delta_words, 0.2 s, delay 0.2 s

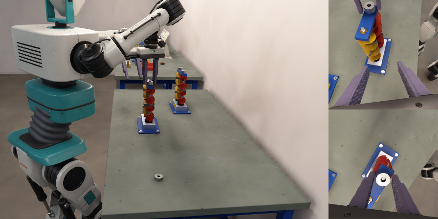R -54 372 1311, 0 100 1, -87 0 -50, 40. L -148 395 1464, 26 81 -53, -89 0 -45, 67. Base. Camera 629, 2 37 93, 100 -5 0

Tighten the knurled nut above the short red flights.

R down 1 ccw 33 L right 0 B500500500
